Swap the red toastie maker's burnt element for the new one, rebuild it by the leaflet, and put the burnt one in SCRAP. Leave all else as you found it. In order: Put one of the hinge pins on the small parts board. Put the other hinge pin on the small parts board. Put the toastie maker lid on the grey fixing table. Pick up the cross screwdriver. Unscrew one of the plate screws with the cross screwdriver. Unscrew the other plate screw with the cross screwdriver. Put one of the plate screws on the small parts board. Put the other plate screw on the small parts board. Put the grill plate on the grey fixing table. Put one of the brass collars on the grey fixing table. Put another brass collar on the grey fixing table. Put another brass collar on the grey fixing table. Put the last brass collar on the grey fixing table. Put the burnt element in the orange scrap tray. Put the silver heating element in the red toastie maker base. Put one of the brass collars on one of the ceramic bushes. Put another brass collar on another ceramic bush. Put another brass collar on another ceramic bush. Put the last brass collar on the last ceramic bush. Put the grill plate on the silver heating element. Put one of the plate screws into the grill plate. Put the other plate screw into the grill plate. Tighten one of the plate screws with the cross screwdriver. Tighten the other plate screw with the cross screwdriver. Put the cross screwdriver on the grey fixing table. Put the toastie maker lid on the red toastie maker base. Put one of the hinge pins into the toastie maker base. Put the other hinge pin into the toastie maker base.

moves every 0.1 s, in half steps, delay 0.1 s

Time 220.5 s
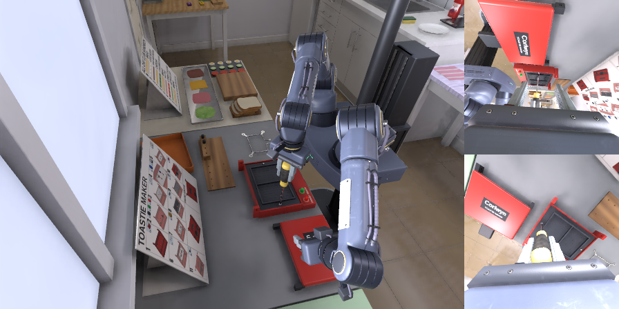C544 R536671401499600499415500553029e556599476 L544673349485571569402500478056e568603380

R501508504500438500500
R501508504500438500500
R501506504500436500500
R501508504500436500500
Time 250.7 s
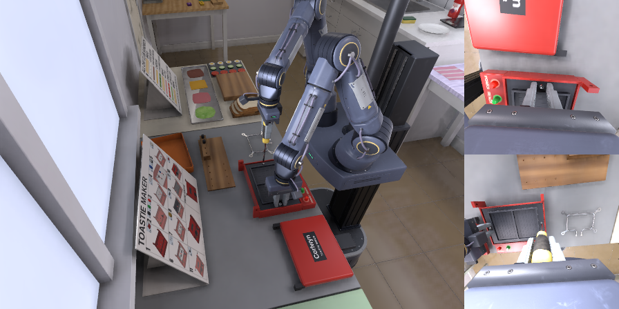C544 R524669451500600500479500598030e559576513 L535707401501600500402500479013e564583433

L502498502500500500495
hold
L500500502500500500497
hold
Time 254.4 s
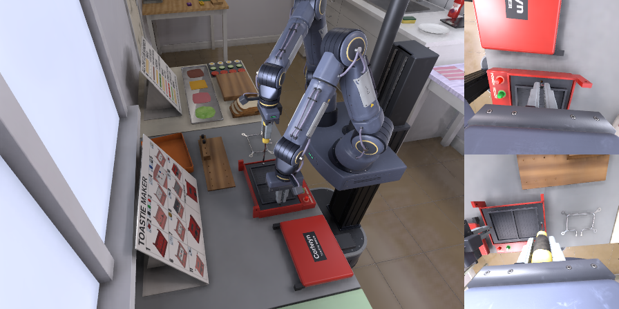C544 R524669451500600500479500598030e559576513 L535701401501600500402501479008e568580435

hold
L504492499
R502500502 L505484495
L506472487
R502502502 L505464478
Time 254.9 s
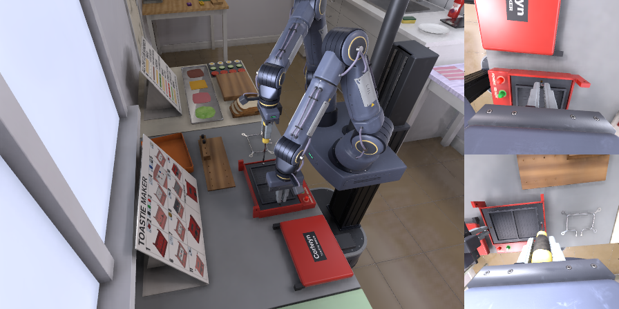C544 R524669451500600500479500598030e559576513 L535699400501600500402501479008e570579435

R502504500 L509460465
R502504500 L511464453
R502504500 L514474443
R502502502 L516484440
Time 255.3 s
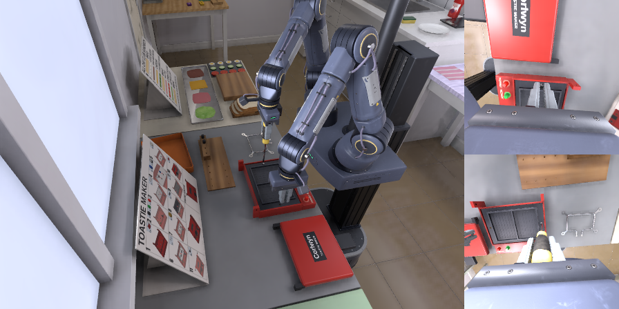C544 R524670451500600500479500598030e559577512 L537692392500600500402500479008e574577431

R502502502 L516488442
L513490451
R502502502 L511492467
L507496479
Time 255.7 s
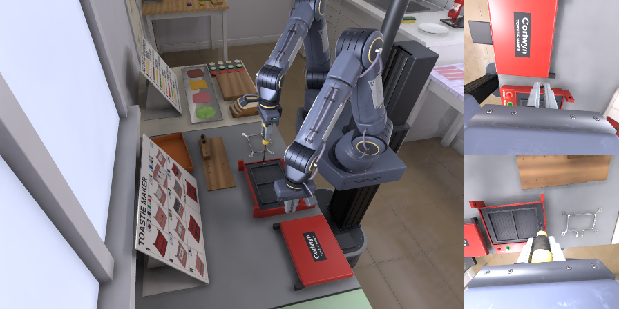C544 R524670451500600500479500598030e559577512 L539690381501600500402501479008e574577425

L503498490
L502498498
hold
hold
hold
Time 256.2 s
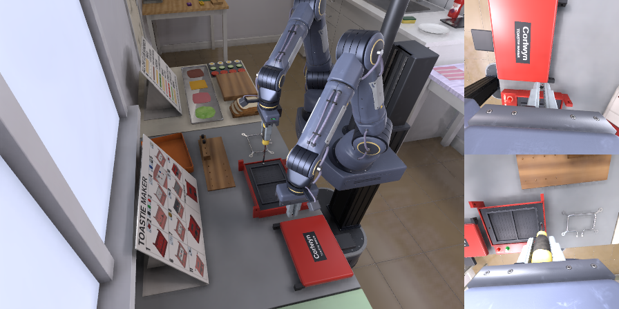C544 R524671451500600500479500598030e559577512 L540690378501600500402501479008e574577424

hold
hold
hold
hold
hold
R502496502
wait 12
R502500502
hold
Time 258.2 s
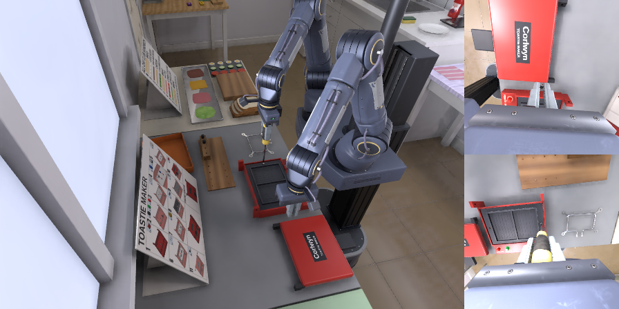C544 R524670451500600500479500598030e559577512 L540690378501600500402501479008e574577424

R502502502
R502502500
R502502502
R502502502
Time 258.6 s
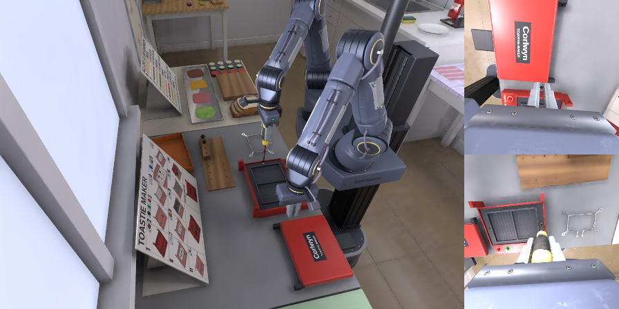C544 R524671451500600500479500598030e559577512 L540690378501600500402501479008e574577424

R502502502
R502502502
R502502502
R502502502
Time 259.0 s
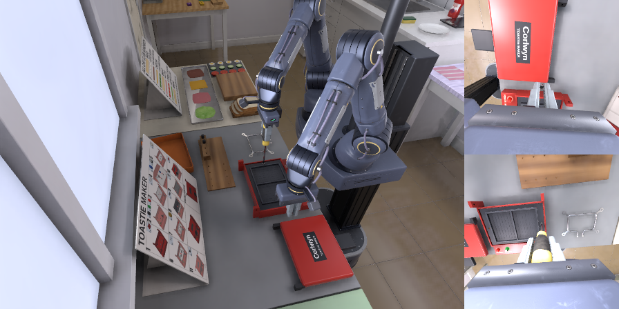C544 R524672451500600500479500598030e559577512 L540690378501600500402501479008e574577424

R502502502
hold
hold
hold
hold
R502498502500500500500
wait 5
R502502502
hold
R502504502
hold
hold
